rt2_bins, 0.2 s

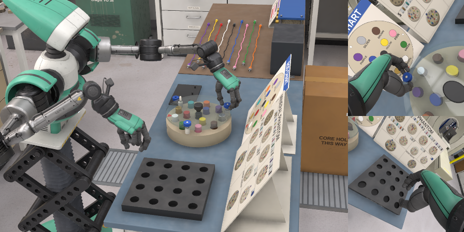R 433 -342 181, 0 0 -100, 100 1 0, 31, tips 15 24 124, 23 70 125, 6 70 125, -10 40 66, -22 39 59. L 668 95 93, 0 1 -100, -86 50 1, 29, tips 15 -25 123, 23 -69 125, 6 -69 125, -10 -41 58, -22 -41 52. Base. Camera 850 -1539 1039, -20 83 -52, 98 20 -5

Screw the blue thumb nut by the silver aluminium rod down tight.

0 128 128 128 128 128 128 175 128 128 128 128 128 128 128 128 128 128 128 128 128 128 128 128 128 128 128 128 211 175 128 128 129 128 128 128 128 128 128 128 129 131 128 130 130 128 128 128
